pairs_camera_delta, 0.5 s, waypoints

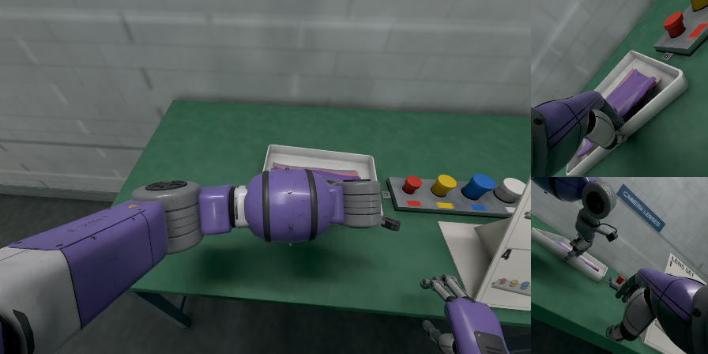R 297 233 432, 10 19 98, 18 -97 17, 52, tips 15 14 124, 24 80 126, 6 81 125, -10 40 66. L 137 82 598, -20 60 77, -16 76 -63, 0, tips 15 -41 124, 22 -53 125, 6 -53 126, -10 -40 60. Base. Head 12 50. Camera 540, 0 -64 -77

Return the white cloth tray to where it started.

R: grip=+1 thumb thumb_x=+0 thumb_y=+0 thumb_z=+0 index index_x=+0 index_y=+0 index_z=+0 ring ring_x=+0 ring_y=+0 ring_z=-1 | L: position x=-1 y=-3 z=+2 rotation rx=+0.0 ry=+0.3 rz=+0.3 thumb thumb_x=+7 thumb_y=-43 thumb_z=-27 index index_x=-4 index_y=+21 index_z=-11 middle middle_x=-2 middle_y=+23 middle_z=-14 ring ring_x=+0 ring_y=-1 ring_z=-3 | base forward=+0 left=+0 turn_left=+0.0
